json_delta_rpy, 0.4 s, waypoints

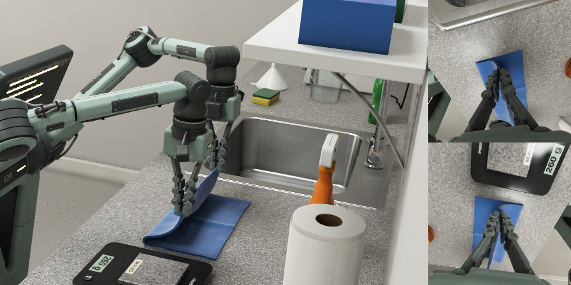R 549 -57 1005, -1 0 -100, -100 2 1, 3. L 547 180 1005, 5 -4 -100, 100 -2 5, 2. Camera 929 -1228 1623, -25 90 -36, 95 30 7

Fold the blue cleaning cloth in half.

{"right": {"position": {"x": 47.4, "y": -1.8, "z": -44.7}, "rotation": {"roll": 0.0, "pitch": -0.6, "yaw": 0.0}, "grip": 0.00}, "left": {"position": {"x": 44.9, "y": -1.3, "z": -45.5}, "rotation": {"roll": -0.7, "pitch": -1.7, "yaw": 0.0}, "grip": 0.00}}
